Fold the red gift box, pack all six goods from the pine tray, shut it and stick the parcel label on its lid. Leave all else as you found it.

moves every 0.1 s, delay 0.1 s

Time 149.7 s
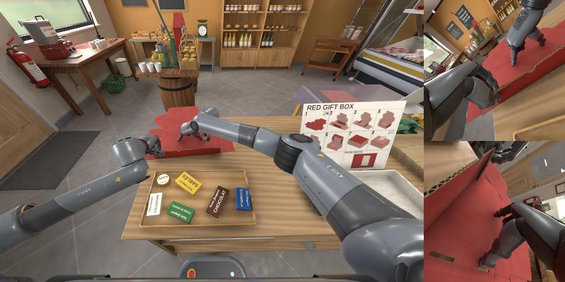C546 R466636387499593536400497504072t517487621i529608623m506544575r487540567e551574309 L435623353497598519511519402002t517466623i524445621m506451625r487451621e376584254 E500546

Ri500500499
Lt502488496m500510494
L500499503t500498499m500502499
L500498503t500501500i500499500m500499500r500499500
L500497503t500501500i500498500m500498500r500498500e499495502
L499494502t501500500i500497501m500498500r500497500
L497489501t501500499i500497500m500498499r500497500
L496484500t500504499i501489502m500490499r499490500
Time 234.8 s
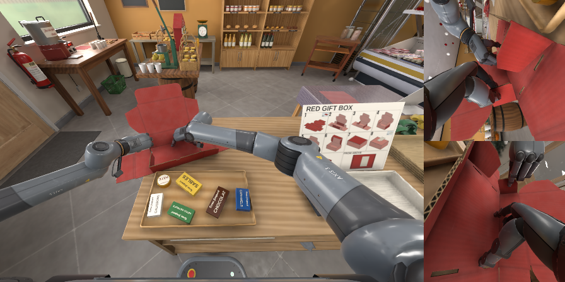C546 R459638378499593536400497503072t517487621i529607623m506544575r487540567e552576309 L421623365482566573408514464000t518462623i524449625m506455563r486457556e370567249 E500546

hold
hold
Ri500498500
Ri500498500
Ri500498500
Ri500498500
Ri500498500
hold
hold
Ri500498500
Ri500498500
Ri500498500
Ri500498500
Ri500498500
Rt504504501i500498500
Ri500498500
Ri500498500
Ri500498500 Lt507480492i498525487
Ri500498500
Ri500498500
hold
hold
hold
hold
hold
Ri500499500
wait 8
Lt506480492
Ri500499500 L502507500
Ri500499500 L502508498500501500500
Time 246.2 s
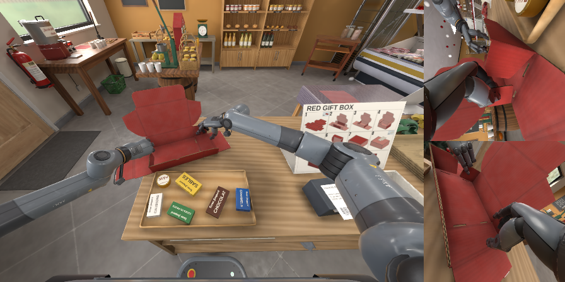C546 R493627383484598512413480546045t517527624i529602625m506576617r486565610e581575301 L423626361481563575408514464000t517462623i524449625m506455563r486457556e370572244 E500546

R529506521494511507500m500502502r500503502
R526506521494511506500m500502502r500503502
R514505524496508504500m500502502r500503502
R501504526497505503500m500502502r500502502
R488505518m500503502r500502502
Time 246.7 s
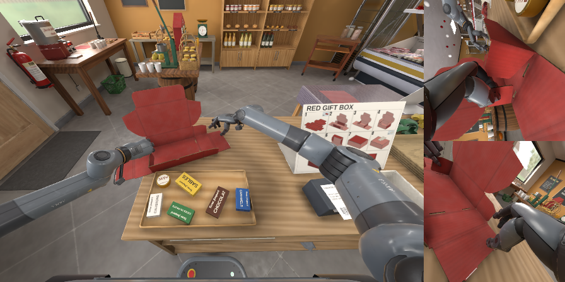C546 R506629394474596506426476563048t517527624i529602625m506580620r485570614e580577301 L422626361481563575408514464000t517462623i524449625m506455563r486457556e370572244 E500546

R481506508m500503502r500502502
R481505501m500503502r500502502 L500505500
R485503498m500503502r500502502e495498502
R491502499r500503502
R497501500r500503502
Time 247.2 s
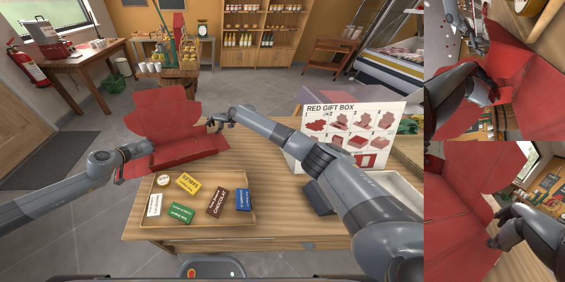C546 R498631398472596505428476565050t517527624i529602625m506585624r485573618e572578304 L423627360481564575408514464000t517462623i524449625m506455563r486457556e370572244 E500546

Rr500503502
Rr500503502
Rr500503501
R500500496
R500499491
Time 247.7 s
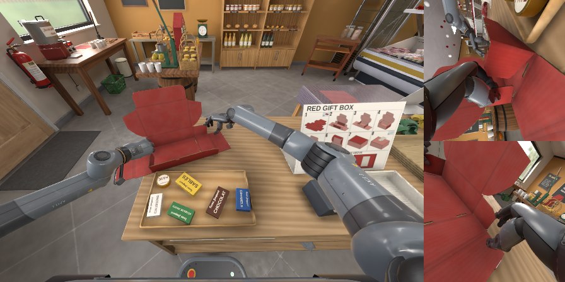C546 R498631397473596505428476565051t517527624i529603625m506586624r485579621e572578304 L423627360481564575408514464000t517462623i524449625m506455563r486457556e371572243 E500546

R500499486i500505498
R500500482
R499499482501500499500
R498499482502500498500i500505498
R496499482503500498500
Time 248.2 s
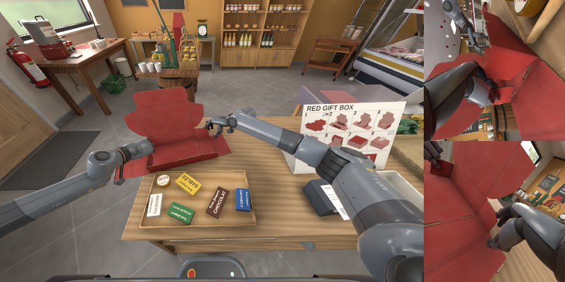C546 R498631389474596506428476565051t517527624i529604624m506586624r485579621e580578300 L422627360481564575408514464000t517462623i524449625m506455563r486457556e370572243 E500546

R494499482503500497500
R492500483503499497500i500505498
R489499484503499497500
R487499486504500497500i500505498
R485499488504500497500i500505498
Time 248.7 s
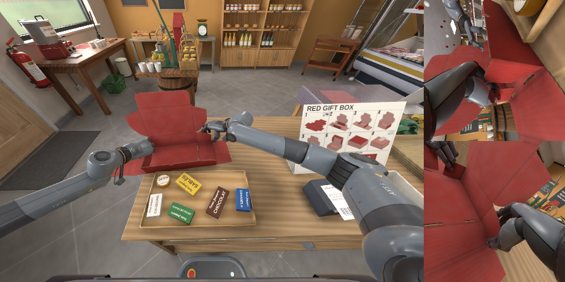C546 R493630380479597513426476563053t517527624i529607623m506586624r485579621e586580297 L422627360481564575408514464000t517462623i524450625m506455563r486457556e371572243 E500546

R482499490504499497500i500504498
R479500493504499497500i500502499
R477500495504499497500i500498501
R477500498503499496500i499496502
R478501500503499496500 Lt503478492i498523488
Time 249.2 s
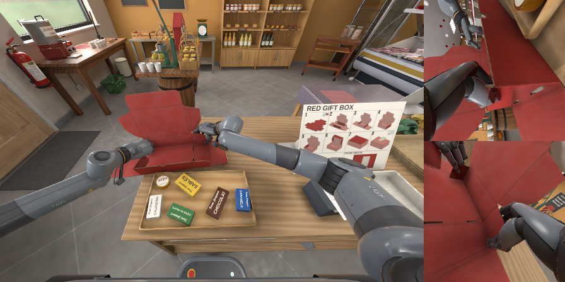C546 R485629376484597520426475562054t517527624i529608623m506586624r485579621e582584296 L422627361480564575408514464000t518465624i524450625m506455563r486457556e370572243 E500546

R477502502504499496500i500499500
R478503504503499496500t500500499e481499508
R480503505502498496500t499497499m500501500 Lt504473490i498519490
R484502505502498497500t500499499
R486502503502498497500t500502499 Lt505468489i499517491
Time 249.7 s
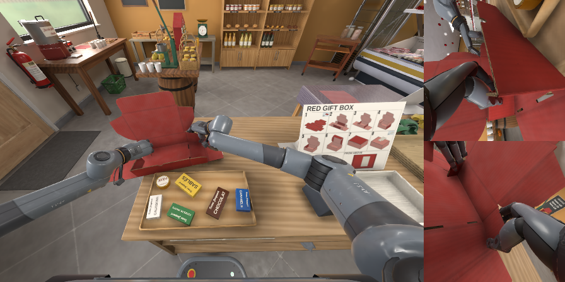C546 R477629380488596525425475561052t517525623i529602625m506586624r485579621e573585300 L421628360479564574408513462003t517473626i523453624m506455563r486457556e370571244 E500546

R489503500t501505499
Rt501507498
Rt502508498
Rt501508498
hold
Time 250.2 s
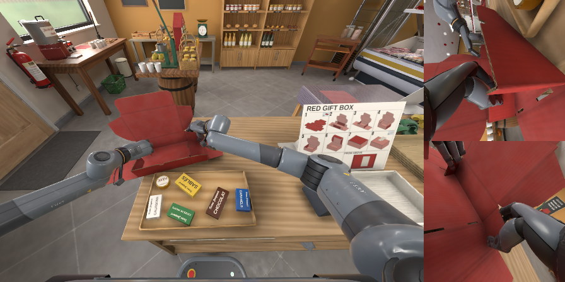C546 R476630381488596526425474561046t518531622i529602624m506587624r485579621e572585300 L421628360478564574408513462003t517473626i524452624m506455563r486457556e370571244 E500546

Rt499502500
Rt498498501
Rt496494502 Lt504467489i499516492
hold
hold
R494502497
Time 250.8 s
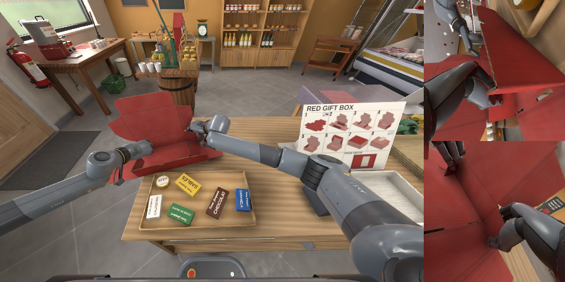C546 R476630381488596526426474561049t516529623i529602624m506587624r485579621e572585300 L421628360478564574408513462003t517473626i524452624m506455563r486457556e370571244 E500546

R497502498
R500502499
R503502501
R506501502
R507501503
R506501503
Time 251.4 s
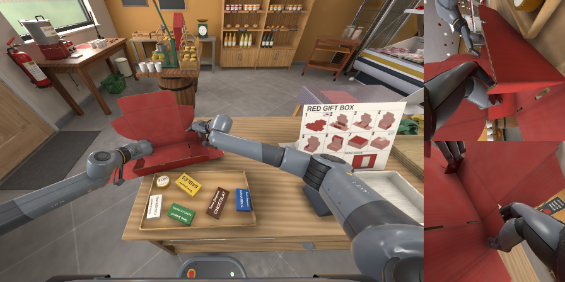C546 R479630382489596526425475561050t516528623i529604624m506587624r485579621e574585300 L421628360479564574408513463001t517471625i524452624m506455563r486457556e370571244 E500546

R506501504
R507501505t502499500
R509501505t504498501
R510500505t505498501
R510499505t502498501
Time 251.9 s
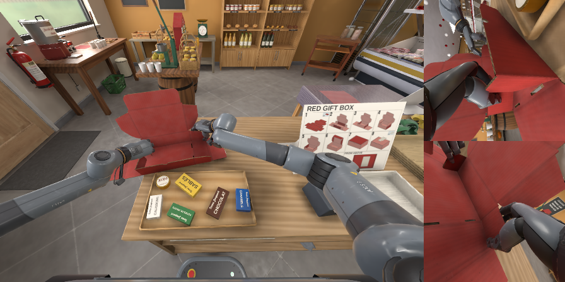C546 R483630384489596526424476560052t517527623i529605623m506587624r485579621e576583300 L422627360480564574408514463000t516468625i523454623m506455563r486457556e370571244 E500546

R509500504t499500500
R499500500t497500500 L500500500500500500500
hold
Lt506471488i499514493
hold
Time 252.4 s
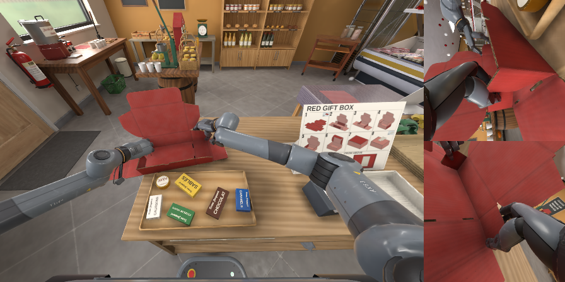C546 R485630385490596526424476560054t517526624i529605623m506587624r485579621e577583300 L422627360480564574408514463000t516466624i523453623m506455563r486457556e370570244 E500546

L502502500t505473489
R500501500 Lt506472488i499516492
R503501501 L503502500t506466484i498522487
R507500502 L505501501i498523486
R511500504 L508501502t507466483
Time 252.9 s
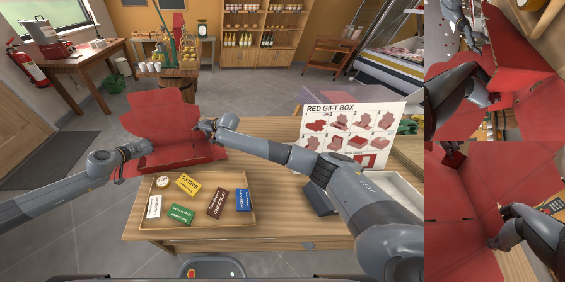C546 R486630385490596526424476560054t517526624i529605623m506587624r485579621e577583300 L422627361480564574408514463000t516465624i524453624m506455563r486457556e370571244 E500546

R515501505 L509501502
R517500506 L508502502
R518500505 L507502502
R518500505 L507502501
R518501505 L508501502
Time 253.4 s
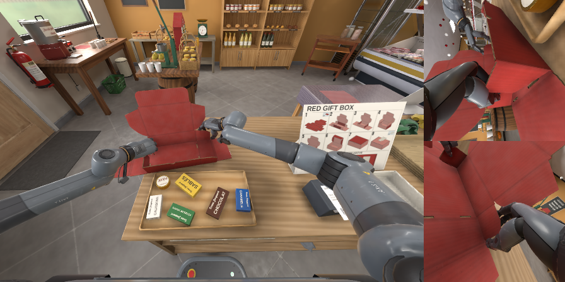C546 R495631387490596526423476560054t517526624i529606623m506587624r485579621e583580298 L426627362480564574408514463000t515463623i524453624m506455563r486457556e371570248 E500546

R517501506 L508502502
R517502506 L508502502
R516501506 L507502502
R516500506 L507502502
R516500505 L507502502
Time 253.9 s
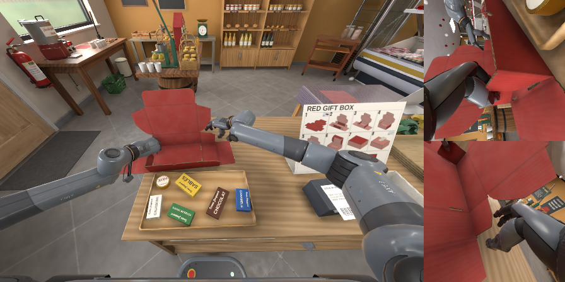C546 R504631390490596526424476560054t517526624i529606623m506587624r485579621e586577297 L430627363480564574408514463000t515462623i523453623m506455563r486457556e371569251 E500546

R515501504 L507502502
R513501504 L506502501
R510500503 L505501501
R506500502 L503501501
R502500501
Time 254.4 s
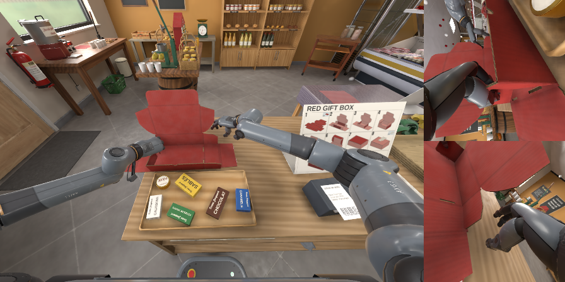C546 R510631392490596526423476560054t517526624i529606623m506587624r485579621e589576296 L433627364480564574408514463000t515462623i523453623m506455563r486457556e371569253 E500546

hold
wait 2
Lt509468484i498523487
R500500499
hold
hold
